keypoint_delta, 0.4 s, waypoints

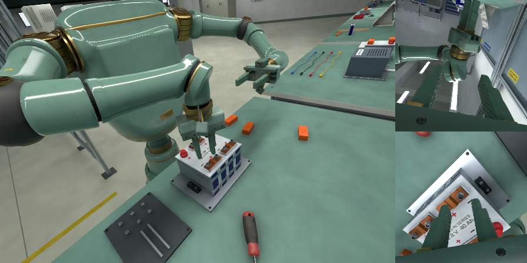R -27 324 368, 0 100 0, -95 0 -30, 30. L 125 213 542, -67 1 -74, 74 0 -67, 51. Base. Camera 504, -9 57 82, 99 15 0

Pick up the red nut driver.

R500489501500500499500500499 L500500500
